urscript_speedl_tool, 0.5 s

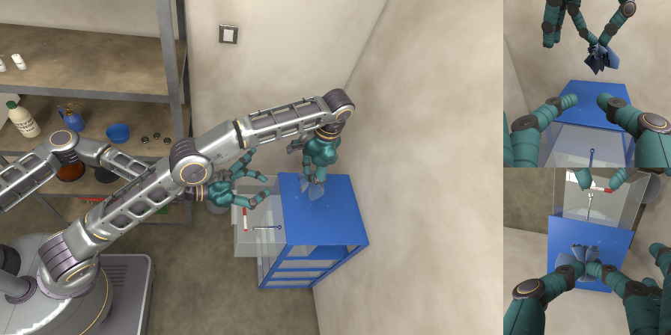R 336 860 612, 6 100 1, -23 0 97, 0, tips 0 -19 231, 37 124 232, 0 9 232, -37 124 232. L 170 962 602, 97 10 22, 22 0 -98, 35, tips 0 33 232, 37 -160 210, 0 -30 235, -37 -164 207. Camera 2049, 10 81 58, 99 -13 0

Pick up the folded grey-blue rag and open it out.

speedl(in_tool([0.001, -0.002, -0.001, 0.00, 0.00, 0.00]), a=5) # right
rq_move(255) # right
set_thumb([0.000, 0.000, 0.000]) # right
set_index([0.000, 0.000, 0.000]) # right
set_middle([0.000, 0.000, 0.000]) # right
set_ring([0.000, 0.000, 0.000]) # right
speedl(in_tool([-0.007, 0.016, 0.035, 0.07, 0.15, 0.00]), a=5) # left
rq_move(214) # left
set_thumb([0.000, -0.005, -0.001]) # left
set_index([0.000, 0.002, 0.002]) # left
set_middle([0.000, 0.004, 0.000]) # left
set_ring([0.000, 0.002, 0.003]) # left
